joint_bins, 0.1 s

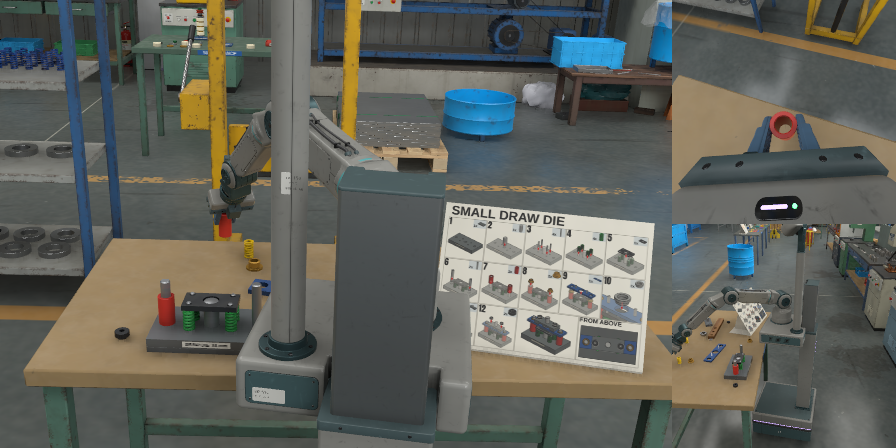R joints -39 72 -2 57 -10 12 15, 710 485 84, 54 34 -77, 53 -85 0, 33. Torso joints 615. Base. Camera -1068 -55 809, 92 13 -37, 15 -99 3

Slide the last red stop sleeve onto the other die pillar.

133 120 137 141 124 122 119 53 128 128 128 128
